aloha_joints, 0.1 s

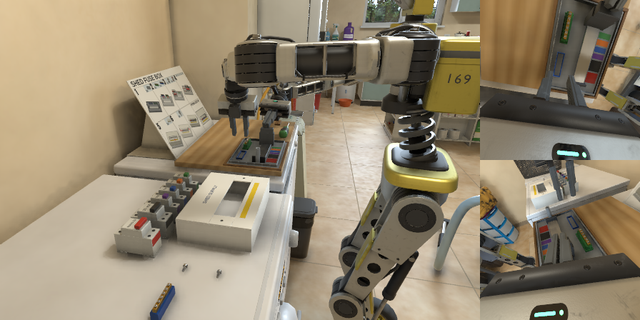R joints 49 52 -68 93 -43 49 -87, 441 -92 951, 3 93 -36, 100 -3 1, 3. L joints 89 31 -99 92 -84 66 -22, 478 60 962, 4 -28 -96, -99 -15 1, 28. Torso joints 459. Base. Camera 100 948 1277, 36 -85 -39, -92 -39 -1
[1.560, 0.535, -1.721, 1.601, -1.473, 1.154, -0.379, 0.25, 0.851, 0.909, -1.194, 1.616, -0.756, 0.858, -1.514, 0.02, 0.459, 0.000, 0.000, 0.000]

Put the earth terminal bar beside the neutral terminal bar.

[1.538, 0.400, -1.705, 1.498, -1.487, 1.130, -0.344, 0.25, 0.852, 0.906, -1.206, 1.609, -0.771, 0.856, -1.507, 0.06, 0.459, 0.000, 0.000, 0.000]
